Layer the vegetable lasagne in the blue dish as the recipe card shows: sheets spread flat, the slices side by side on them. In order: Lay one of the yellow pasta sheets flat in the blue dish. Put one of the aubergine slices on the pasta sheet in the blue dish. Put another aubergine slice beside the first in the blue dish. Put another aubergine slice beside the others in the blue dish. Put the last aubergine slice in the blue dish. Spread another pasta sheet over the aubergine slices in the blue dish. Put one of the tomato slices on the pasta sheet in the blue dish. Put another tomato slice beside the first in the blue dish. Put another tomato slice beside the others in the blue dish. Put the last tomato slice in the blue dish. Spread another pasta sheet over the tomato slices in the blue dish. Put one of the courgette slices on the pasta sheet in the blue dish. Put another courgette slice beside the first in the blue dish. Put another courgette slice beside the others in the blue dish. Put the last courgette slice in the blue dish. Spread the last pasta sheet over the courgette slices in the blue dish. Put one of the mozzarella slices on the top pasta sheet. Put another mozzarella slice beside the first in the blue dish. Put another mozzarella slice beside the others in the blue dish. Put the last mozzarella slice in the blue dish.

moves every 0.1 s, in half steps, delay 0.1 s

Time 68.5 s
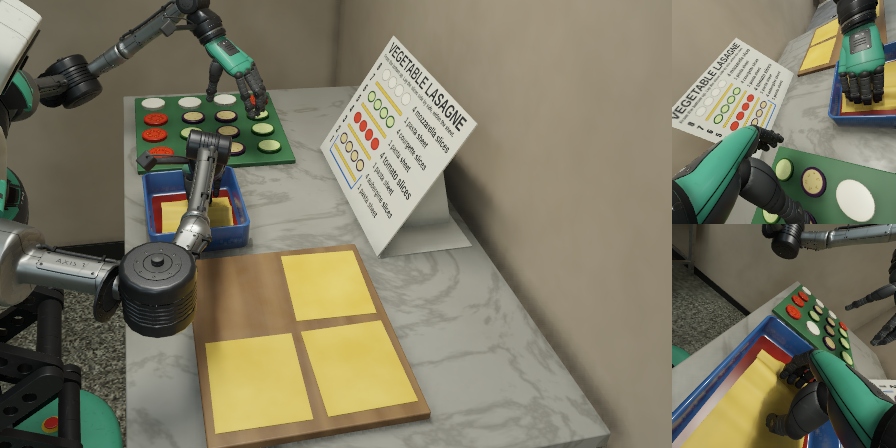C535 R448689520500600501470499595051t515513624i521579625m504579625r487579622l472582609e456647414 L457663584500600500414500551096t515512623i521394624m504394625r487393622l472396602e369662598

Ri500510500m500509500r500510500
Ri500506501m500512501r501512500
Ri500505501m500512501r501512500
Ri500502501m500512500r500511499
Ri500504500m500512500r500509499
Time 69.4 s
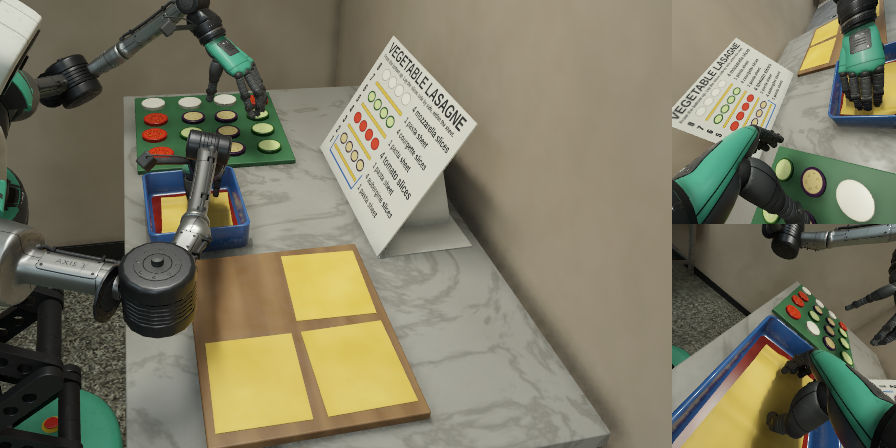C535 R448689520500600501470499595068t515515625i521592627m504603625r488601621l472582609e456647414 L457663584500600500414500551096t515512623i521394624m504394625r487393622l472396602e369662599

Ri500504500
hold
Ri500505499
Ri500506499
hold
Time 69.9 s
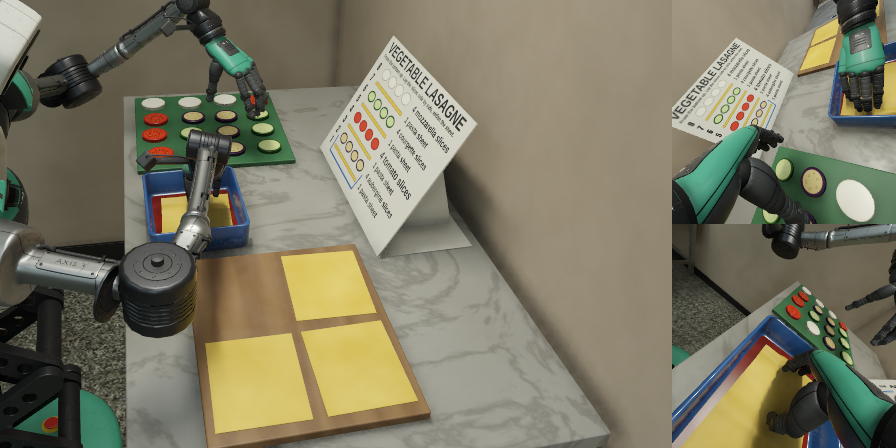C535 R448689520500600501470499595071t515515625i521596627m504605625r488605621l472582609e456647414 L457663584500600500414500551096t515512623i521394624m504394625r487393622l472396602e369662599

R498496501i500504499
R498486501i500505499
R498468501
R500450500500502500500
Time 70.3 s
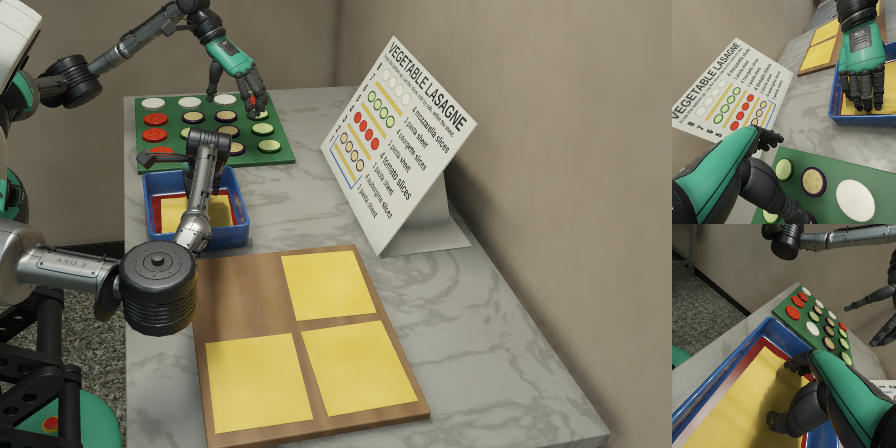C535 R448688520500600501470499595074t516515625i521604625m504605625r488605621l472582609e456647414 L457663584500600500414500551096t515512623i521394624m504394625r487393622l472396602e369662599

R502432499e501464502
R499504498500500500500e500502500
R498532501
hold
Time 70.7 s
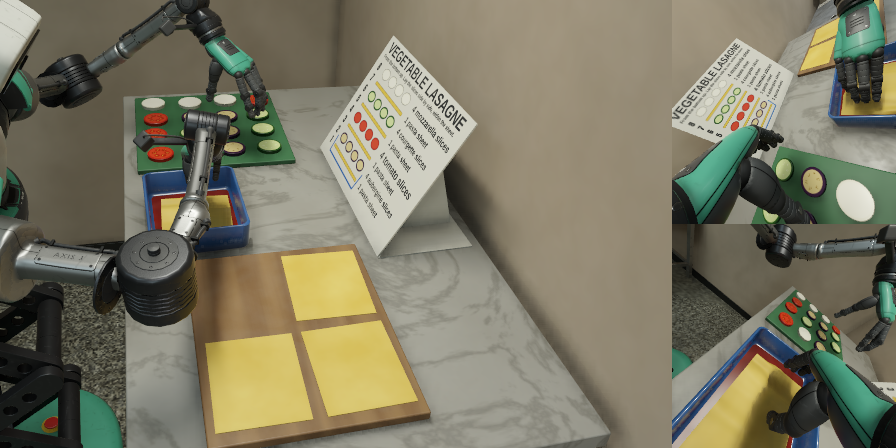C535 R447684520500600500470500596073t516515625i521603625m504605625r488605621l472582609e456643415 L457663584500600500414500551096t515512623i521394624m504394625r487393622l472396602e369662598

hold
hold
R499488498t499496499i500499500m500497500r500498500l500503500
R499476498i500494500m500492500r500493500
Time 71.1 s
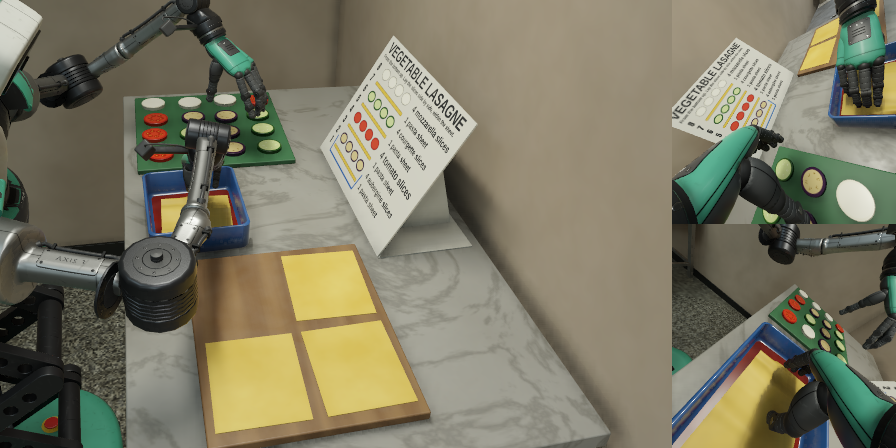C535 R448684520500600501470499595073t516515625i521602625m504604625r488605621l472582609e456645415 L457663584500600500414500551096t515512623i521394624m504394625r487393622l472396602e369662599

R502454499t499497500i500490500m500487500r500488500
R504440499i500492499m500487500r499488500
R516426491499502498500i500491499m500487500r499488500
R530424479t500499500i500499500m500498500r500494500l500503500
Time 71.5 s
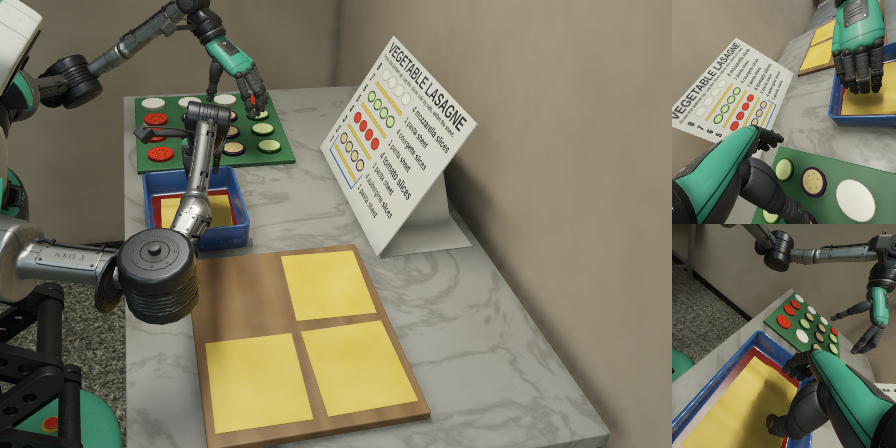C535 R449673520500600501471499596063t515512624i521590625m504588625r487590622l472584609e456641415 L457663584500600500414500551096t515512623i521394624m504394625r487393622l472396602e369662599

R552446462499504498500t500508499i500497500m500500501r500496500e495476476
R570476449t500499500i500497500m500498500r500498500l500499500e492490464
R580498443500504500500t500498500i500495500m500495500r500496500
R583504443i500495500m500495500
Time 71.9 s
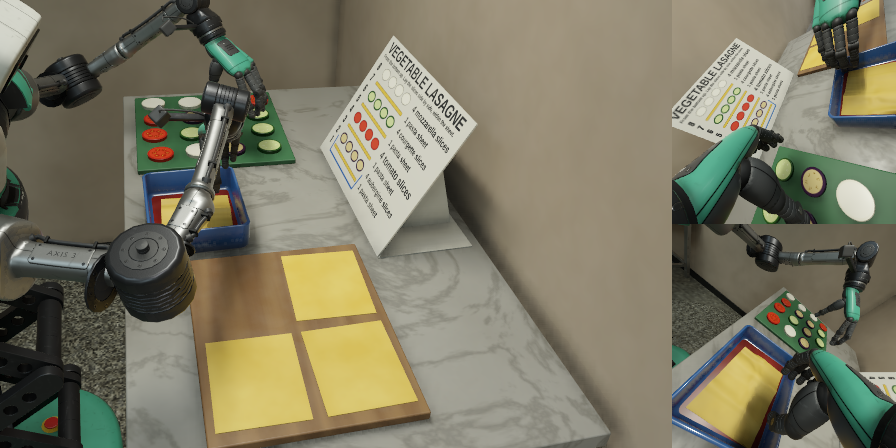C535 R462666511501600500473500596058t515513624i521586625m504585625r487585622l472585609e455639409 L457663584500600500414500551096t515512623i521394624m504394625r487393622l472396602e369662598

R583502446500502500500t501507500m500499500
R581500447498502501500t501517498i500493500m500498500
R580500449t500498500i500499500m500499500
R580504449499504498500
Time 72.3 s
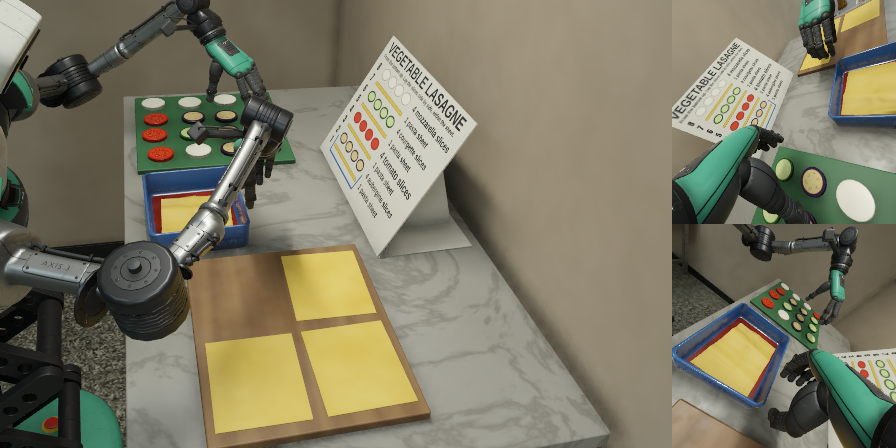C535 R478666500500600500474500597045t516522624i520580625m504582625r487583622l472584609e454641405 L457663584500600500414500551096t515512623i521394624m504394625r487393622l472396602e369662598

R581506447499504498500e498496491
R584504448t500496500
R584502448500502500500
R580504449500504500500
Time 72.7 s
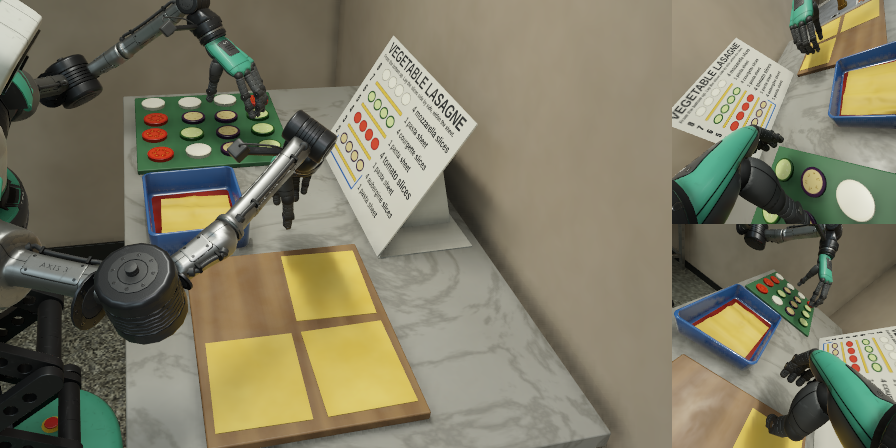C535 R495667490500600500476500597056t515511624i521582625m504582625r487583622l472584609e454641405 L457663584500600500414500551096t515512623i521394624m504394625r487393622l472396602e369662599

R568504454
R555502463499502498500
R541500474
R528498483
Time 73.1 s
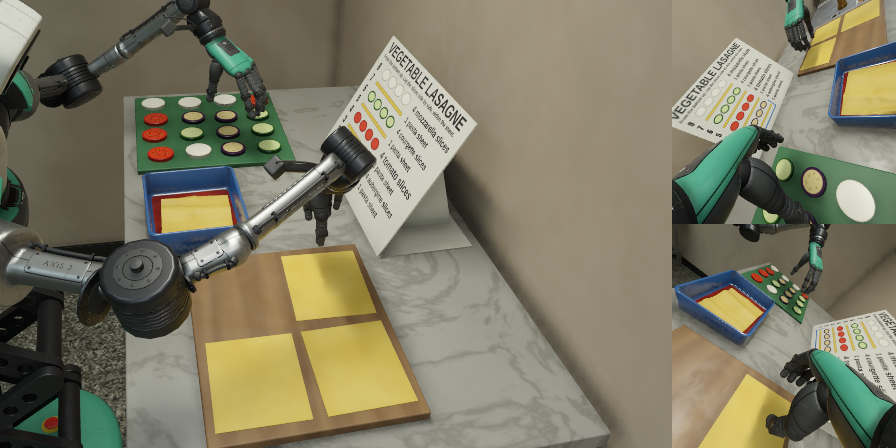C535 R506668482500600500478500597056t515511624i521582625m504582625r487583622l472584609e454641406 L457663584500600500414500551096t515512623i521394624m504394625r487393622l472396602e369662599

R513498491
hold
hold
hold
hold
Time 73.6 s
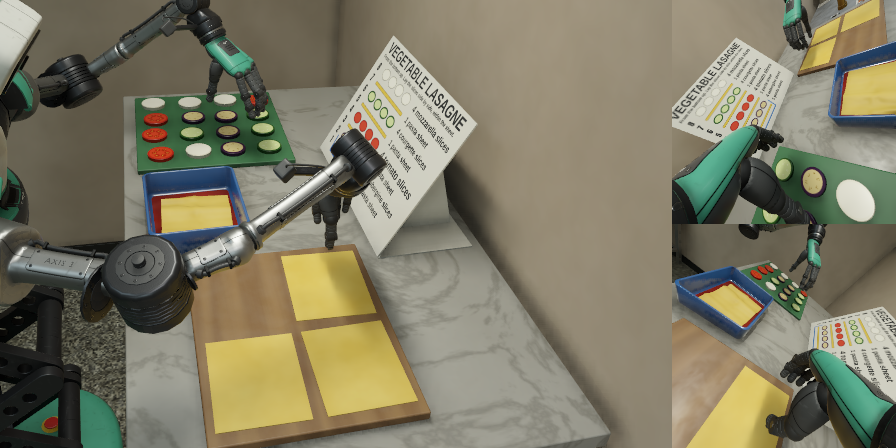C535 R509668481500600500478500598056t515511624i521582625m504582625r487583622l472584609e455640408 L457663584500600500414500551096t515512623i521394624m504394625r487393622l472396602e369662599

Lr500502500
Li501500500m501500500r500520501l501508504
Li502500500r501552487l503537506
Li502500500m502500500r502562457l507561486
Lr502540448l506552460
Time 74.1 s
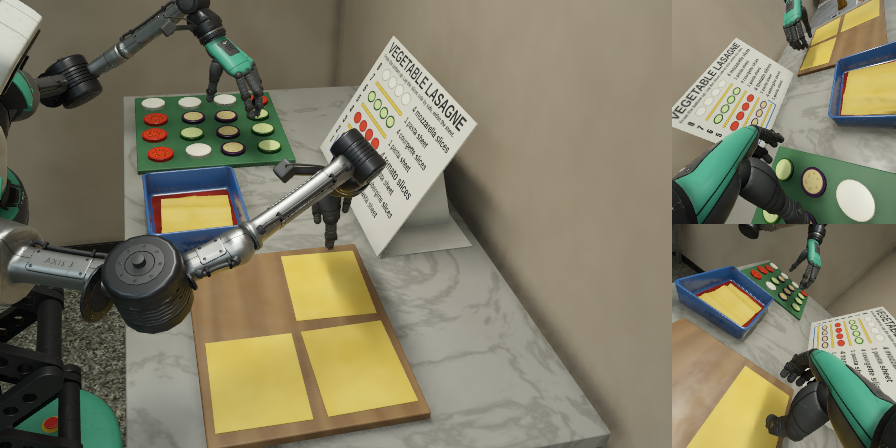C535 R509668481500600500478500598056t515511624i521582625m504582625r487583622l472584609e455640408 L457663584500600500414500551096t515512623i522395624m505394625r488434616l474422609e369662599

R500500500 Lr502513462l504525456
Lr501501488l500503475
Lr500500498l500500492
Lr500500497l500500495
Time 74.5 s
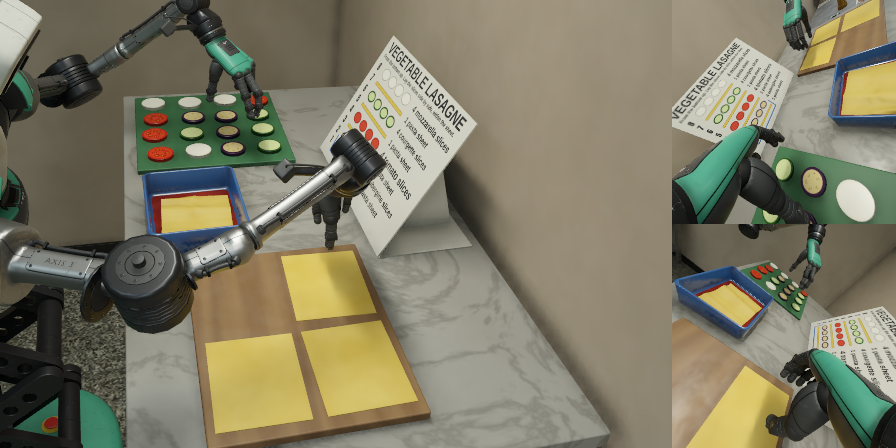C535 R509668481500600500478500598056t515511624i521582625m504582625r487583622l472584609e455640408 L457663584500600500414500551096t515512623i523394624m506394625r490460570l478461564e369662599

Le487480509
Ll501500498e473458518
Ll501500499e467448520
Le471452515
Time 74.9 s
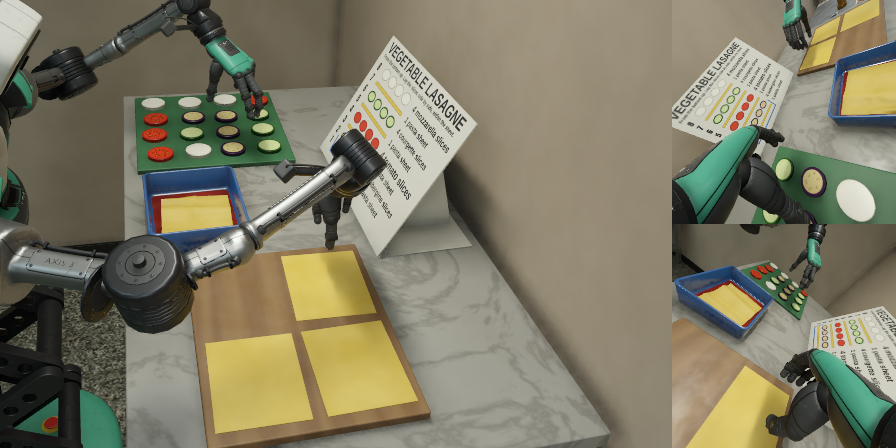C535 R509668481500600500478500598056t515511624i521582625m504582625r487583622l472584609e455640408 L457663584500600501414499551096t515512623i523394624m506394625r490460566l479461560e367658600

Le475454511
Le478456508
Le480460507
Le484462506
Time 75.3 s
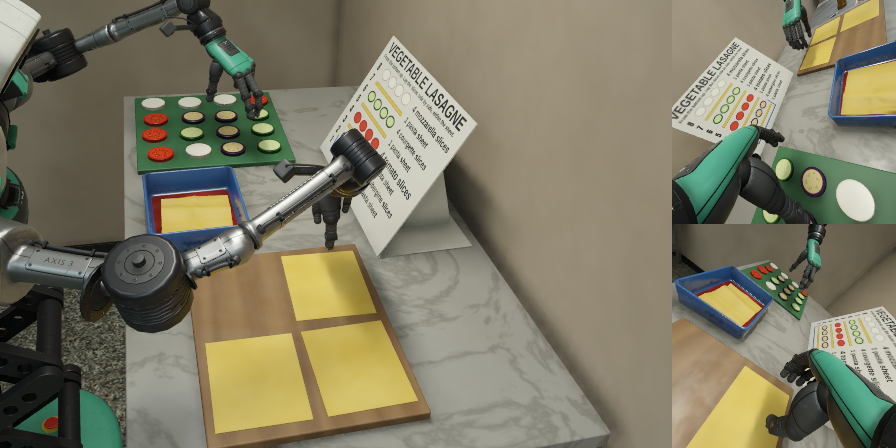C535 R509668481500600500478500598056t515511624i521582625m504582625r487583622l472584609e455640408 L457663584500600501414500551096t515512623i523394624m506394625r490460566l479461560e362649603

Le486464505
Re500494497 Le487466503
Le487468501
Le489468499
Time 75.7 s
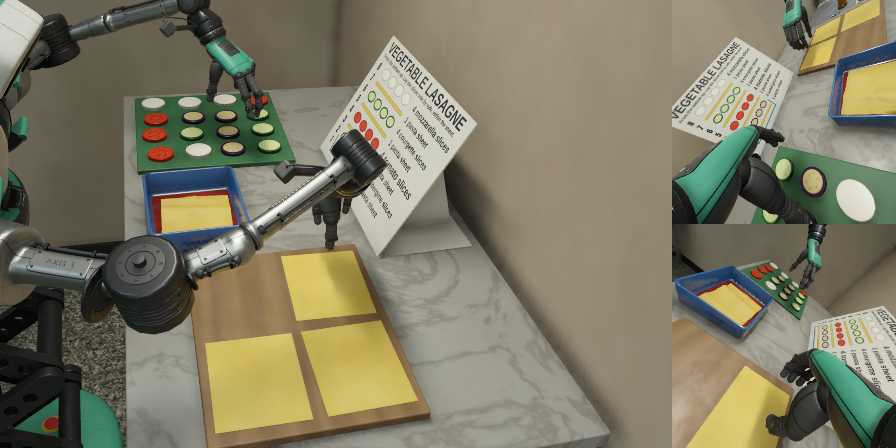C535 R509668481500600500478500598056t515511624i521582625m504582625r487583622l472584609e455640408 L457663584500600500414500551096t515512623i523394624m506394625r490460566l479461560e359641604

Le492470499
Le492472499
Le492474499
Re502498499 Le492470497
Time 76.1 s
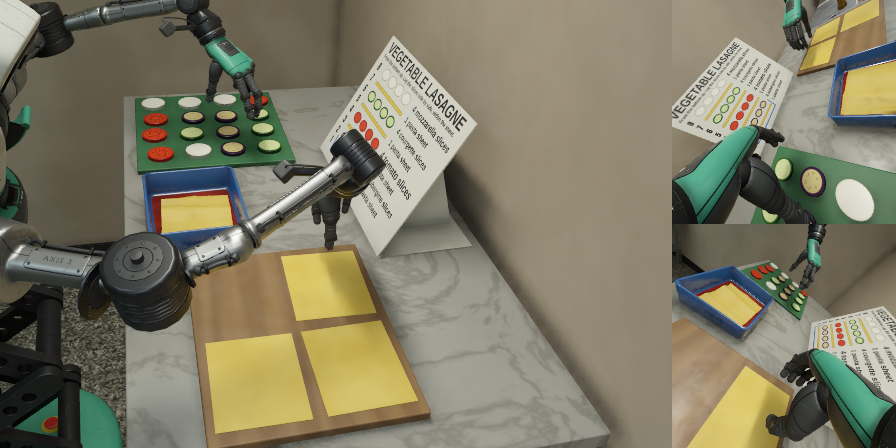C535 R509668481500600500478500598056t515511624i521582625m504582625r487583622l472584609e454639408 L457663584500600500414500551096t515512623i523394624m506394625r490460566l479461560e357635603

Le495474497
Re502508499
Le499490498
Re501508502
